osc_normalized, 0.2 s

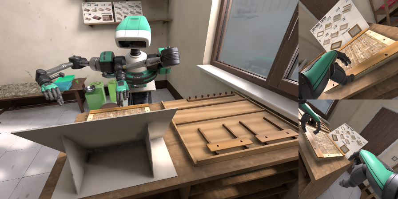R 419 -434 113, 36 32 -88, 66 58 48, 50, tips 15 2 124, 15 91 125, 6 44 74, -9 40 66, -21 40 59. L 391 -112 61, 20 -1 -98, -98 -9 -20, 37, tips 15 -21 124, 23 -73 125, 6 -73 125, -10 -40 66, -22 -39 59. Base. Camera 1102 19 476, -87 5 -49, 9 100 -4

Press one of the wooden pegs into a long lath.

[0.000, 0.000, 0.000, 0.000, 0.000, 0.000, -0.04, 0.000, 0.000, 0.000, 0.000, 0.000, 0.000, 0.000, 0.000, 0.000, 0.000, 0.000, 0.000, 0.000, 0.000, 0.000, 0.014, 0.050, 0.090, 0.007, 0.013, -0.078, 0.40, 0.000, 0.000, 0.000, 0.000, 0.006, 0.000, 0.000, 0.007, 0.000, 0.000, 0.000, 0.000, 0.000, 0.000, 0.000, 0.000, 0.000, 0.000]
